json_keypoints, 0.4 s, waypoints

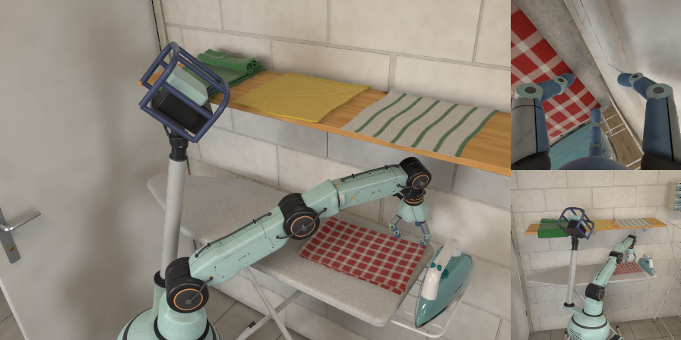R 687 93 909, 15 15 -98, 97 -22 12, 74, tips 0 -45 147, 39 23 146, -39 22 147. Camera 116 -1027 1866, 7 86 -50, 99 -12 -7
{"arm": {"points": [668.9, 74.1, 1026.0, 641.7, 102.7, 903.3, 732.6, 82.4, 914.3], "thumb": [0.0, -44.9, 146.5], "index": [38.6, 22.5, 146.4], "middle": [-39.2, 22.4, 146.9]}}

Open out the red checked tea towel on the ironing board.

{"arm": {"points": [669.8, 78.6, 1015.2, 639.4, 103.1, 892.4, 731.1, 84.9, 902.0], "thumb": [0.0, -44.7, 146.5], "index": [38.8, 22.8, 146.4], "middle": [-39.1, 22.5, 147.0]}}
